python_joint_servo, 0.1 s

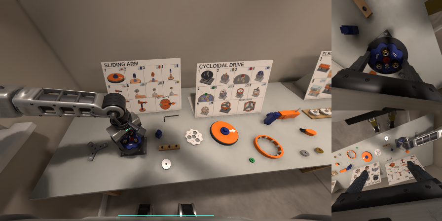R joints 156 1 -115 53 -24 115 -128, 340 -17 613, 0 0 -100, 0 100 0, 110. L joints 83 45 -107 120 -106 74 -55, 345 152 84, 0 0 -100, -72 69 0, 87. Torso joints 459. Base. Head 0 49. Camera 118 0 530, 66 0 -75, 0 -100 0
right.servo_j([2.728, 0.023, -2.011, 0.930, -0.424, 2.009, -2.237])
right.gripper.move(0.110)
left.servo_j([1.448, 0.778, -1.874, 2.098, -1.852, 1.285, -0.960])
left.gripper.move(0.087)
torso.move(0.459)
base.move(0.000, 0.000, 0.000)
head.move(0.001, 0.849)

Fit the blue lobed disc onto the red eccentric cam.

left.servo_j([1.446, 0.778, -1.875, 2.098, -1.855, 1.284, -0.957])
left.gripper.move(0.102)
